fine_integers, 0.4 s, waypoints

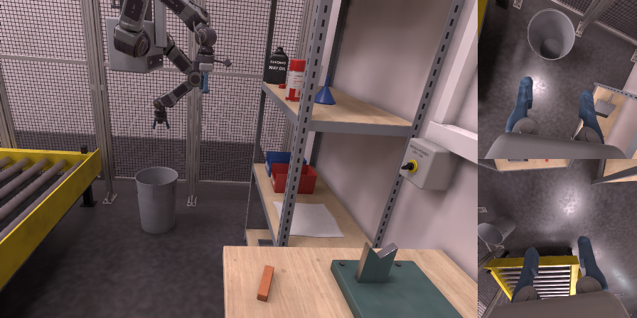R 339 -295 1284, 0 0 -100, 29 -96 0, 61. L 9 334 915, -8 37 -93, 98 20 0, 72. Base. Camera 463 -1407 1468, 3 92 -39, 100 1 8
33923,-29504,128433,31069,4636,-49,6100,874,33448,91513,-17887,-21790,-3485,7200,0,0,0

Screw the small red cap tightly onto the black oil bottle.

33974,-29498,133943,31074,4644,-48,6100,913,33447,97064,-17886,-21794,-3494,7200,7,-3,-2
